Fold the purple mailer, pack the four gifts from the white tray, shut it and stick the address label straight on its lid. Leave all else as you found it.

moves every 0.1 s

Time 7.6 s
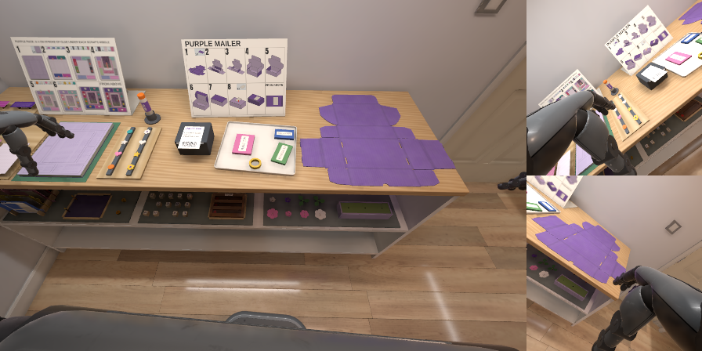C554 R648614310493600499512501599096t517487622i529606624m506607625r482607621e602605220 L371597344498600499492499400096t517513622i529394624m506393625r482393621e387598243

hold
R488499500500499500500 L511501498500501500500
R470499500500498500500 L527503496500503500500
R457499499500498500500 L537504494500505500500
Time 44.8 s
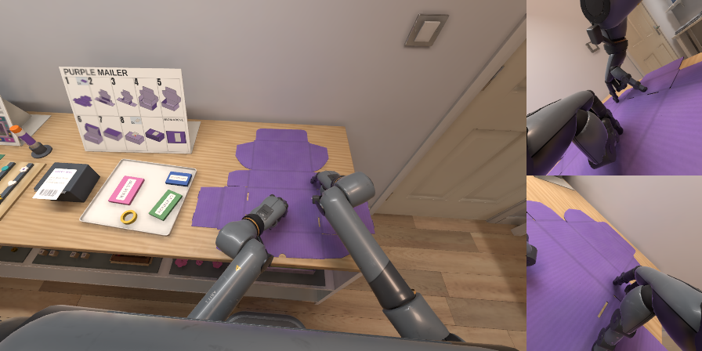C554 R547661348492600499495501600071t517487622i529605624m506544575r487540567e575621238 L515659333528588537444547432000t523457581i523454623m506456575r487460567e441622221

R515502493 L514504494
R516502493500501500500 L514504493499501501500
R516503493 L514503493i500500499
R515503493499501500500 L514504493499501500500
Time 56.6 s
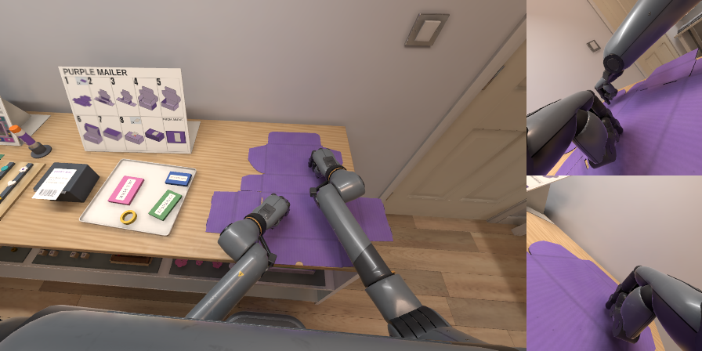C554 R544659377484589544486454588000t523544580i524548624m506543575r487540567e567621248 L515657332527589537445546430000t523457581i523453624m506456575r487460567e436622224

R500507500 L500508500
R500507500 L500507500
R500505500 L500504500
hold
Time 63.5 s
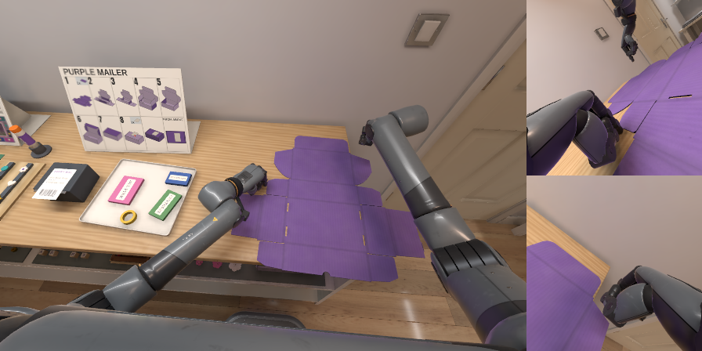C554 R589642386493600500517501599000t544562589i528591627m506557610r487541588e586603272 L499659362528589536443546432000t523456581i523453624m506456575r487460567e420619254

Rt522542491i507563470m500598512r492598526
Rt508533485i504534476m500579481r492589502
Rt499520488i502513487r495551482
Rt496507495i500503497m500511490
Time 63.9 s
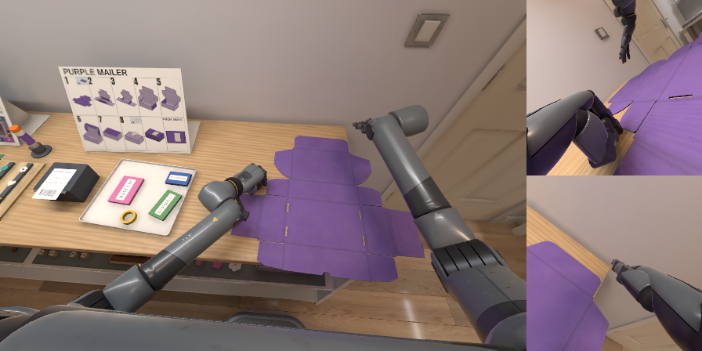C554 R589642386493600500517501599027t561600576i533637603m506650605r479636605e586603272 L499659362528589536443546432000t523456581i523453624m506456575r487460567e420619254

Rt499501499i499487507m500493505r500499500
Rt504497502i496463510m500467516r502481509
Rt508495503i495452503m500448511r504459510
Rt507495503i497463494m500449501r504451500
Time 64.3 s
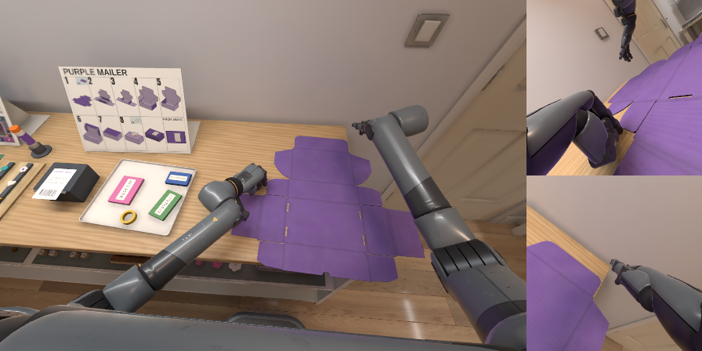C554 R589642386493600500517501599000t565598577i528593611m506607618r482606614e586603272 L499659362528589536443546432000t523456581i523453624m506456575r487460567e420619254

Rt504496503r503463492
Ri499493496
Ri500497498m500495497
Rr500499500
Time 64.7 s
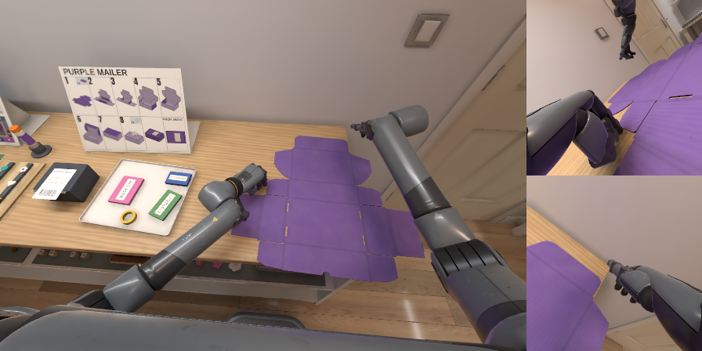C554 R589642386493600500517501599000t567595580i527582605m506586612r484579605e586603272 L499659362528589536443546432000t523456581i523453624m506456575r487460567e420619254

Ri500499499m500498498 L499494501
L496484501
R501501501 L502482495
R503502502 L515490483500501500500
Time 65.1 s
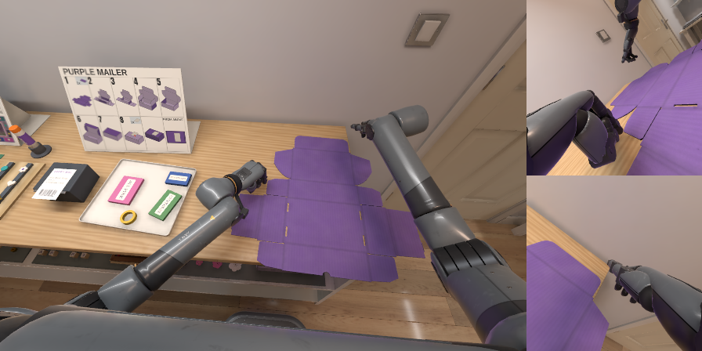C554 R589642386493600500517501599000t567595580i527581605m506585611r484579606e587603272 L500654361528589536442546432000t523456581i523453624m506456575r487460567e419619254

R505503503 L527498474500502500500
R506504504 L531501471500502500500i500501500
R506504504 L531501472500502500500i500501500
R505504503 L530500472500502500500i500501500
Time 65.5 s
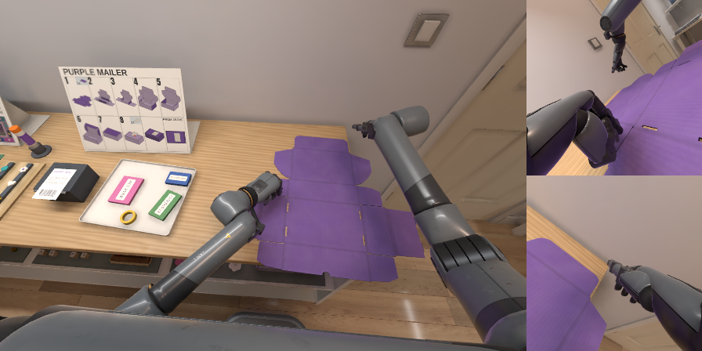C554 R591644388493600500517501599000t567595580i527581605m506585611r484579606e586602274 L513654349529589535440546434000t523456581i523453624m506456575r487460567e426622245

R505503504 L530500472500502499500i500501500
R506503504 L530500472500502499500i500501500
R506503504 L530500472500502500500
R506504503 L529500472500502500500
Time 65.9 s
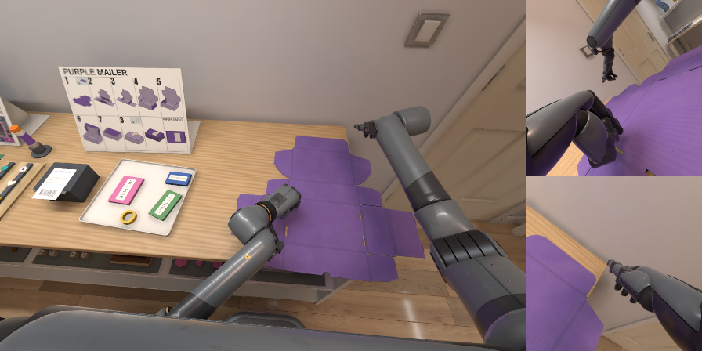C554 R594645390493600500517501599000t567595580i527581605m506585611r484579606e586601276 L526654337530589535439546436000t523456581i523453624m506456575r487460567e435624236

R505504504 L529500472500502500500
R505503504 L529501472500502500500
R504502503 L522503478500502500500
L511505489
